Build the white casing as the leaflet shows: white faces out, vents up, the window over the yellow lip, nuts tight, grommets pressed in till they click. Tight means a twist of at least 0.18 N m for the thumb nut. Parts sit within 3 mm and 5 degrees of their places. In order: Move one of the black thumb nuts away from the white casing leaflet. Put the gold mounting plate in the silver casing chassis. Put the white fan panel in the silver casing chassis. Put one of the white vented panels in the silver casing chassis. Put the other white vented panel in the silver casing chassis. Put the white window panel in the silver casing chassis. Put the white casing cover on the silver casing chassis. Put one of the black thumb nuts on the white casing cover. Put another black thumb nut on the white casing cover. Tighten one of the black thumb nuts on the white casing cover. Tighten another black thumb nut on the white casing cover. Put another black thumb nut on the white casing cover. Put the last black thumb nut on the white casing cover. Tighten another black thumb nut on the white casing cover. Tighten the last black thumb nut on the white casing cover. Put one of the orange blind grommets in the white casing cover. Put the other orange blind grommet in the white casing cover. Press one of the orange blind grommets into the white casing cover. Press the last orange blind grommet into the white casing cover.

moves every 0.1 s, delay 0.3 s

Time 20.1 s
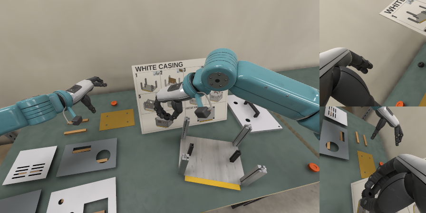C546 R509589324500600501412499548016t515533623i523563625m506564625e593556286 L437598357516586548473550418096t515512623i521394624m504394625e372558263 E508546

R555501495
R555501496
R555501495
R555500495
R554500495
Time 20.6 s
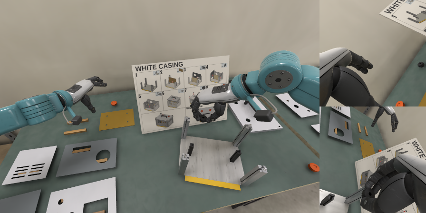C546 R539588321500600501412500548016t515533623i523563625m506564625e615555270 L437598357516586548473550418096t515512623i521394624m504394625e371558263 E508546

R554500495
R555500495
R555500495
R554502495t501522492i499491497m500488495
R554503496e508491478
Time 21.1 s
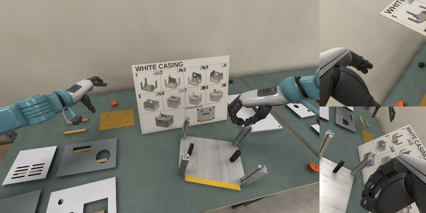C546 R567589318500600501412500548016t515533623i523563625m506564625e627552252 L437598357516586548473550418096t515512623i521394624m504394625e371558263 E508546

R553508496
R552515496
R546526497
R539536498
R528545499
